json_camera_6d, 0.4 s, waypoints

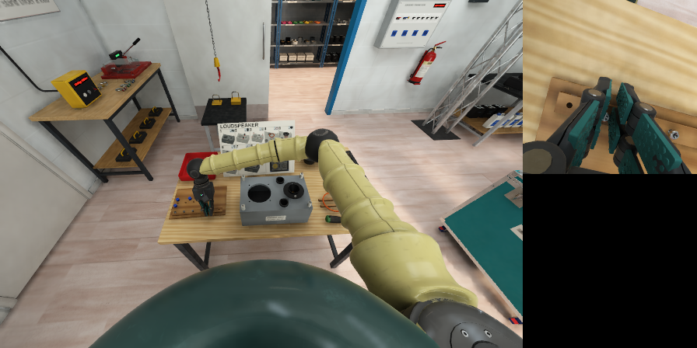R -250 172 833, 3 84 55, -100 7 -6, 10. Base. Head -5 48. Camera 776, 0 -67 -74
{"arm": {"position": [-0.250, 0.172, 0.833], "rotation": [0.084, 0.542, -0.836, -0.996, 0.069, -0.055], "gripper": 0.010}, "base": [0.000, 0.000, 0.000], "head": [-0.087, 0.838]}

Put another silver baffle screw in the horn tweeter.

{"arm": {"position": [-0.250, 0.163, 0.821], "rotation": [0.084, 0.543, -0.836, -0.996, 0.070, -0.055], "gripper": 0.000}, "base": [0.000, 0.000, 0.000], "head": [-0.086, 0.838]}
